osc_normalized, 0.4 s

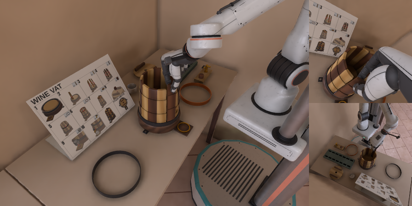R 352 365 1019, -2 0 -100, 96 -29 -2, 0, tips 22 52 176, 23 79 178, 9 64 89, -14 61 79, -31 59 72. Camera -69 865 1533, 53 -51 -68, -69 -72 0

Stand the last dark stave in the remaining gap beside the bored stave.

[0.015, -0.007, -0.012, 0.000, 0.000, 0.000, 1.00, 0.000, 0.000, 0.000, 0.000, 0.000, 0.000, 0.000, 0.000, 0.000, 0.000, 0.000, 0.000, 0.000, 0.000, 0.000]
